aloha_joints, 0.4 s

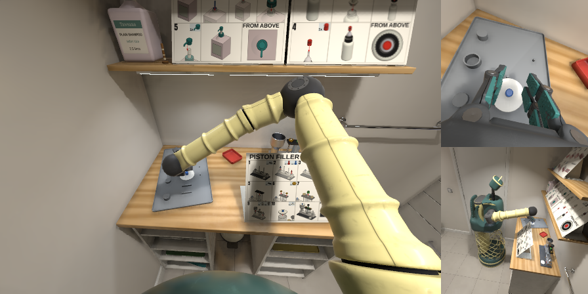R joints 111 3 60 110 54 69 117, 703 205 78, 70 6 -71, 8 -100 0, 43. Torso joints 629. Base. Camera 137 2 641, 79 2 -61, 3 -100 0
[1.938, 0.049, 1.051, 1.924, 0.941, 1.212, 2.041, 0.39, 0.629, 0.000, 0.000, 0.000]

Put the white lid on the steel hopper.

[1.937, 0.047, 1.051, 1.922, 0.938, 1.211, 2.041, 0.39, 0.629, 0.000, 0.000, 0.001]
